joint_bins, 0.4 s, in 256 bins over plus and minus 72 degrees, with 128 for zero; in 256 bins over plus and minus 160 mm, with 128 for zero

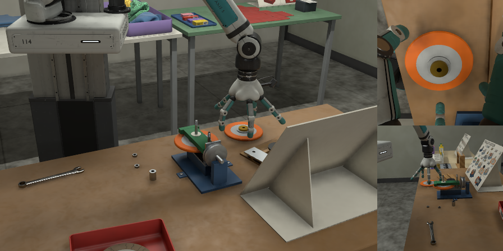R joints -80 60 82 0 37 110, 170 598 40, 0 0 -100, 86 -51 0, 142, tips 0 -79 147, 113 -36 129, 47 64 146, -46 64 147, -113 -37 129. Torso joints 861. Camera 1439 381 664, -89 3 -45, 3 100 1

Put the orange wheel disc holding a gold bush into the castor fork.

128 131 127 128 126 128 229 128 128 128 128 128 128 128 128 128 128 128 128 128 128 128 128
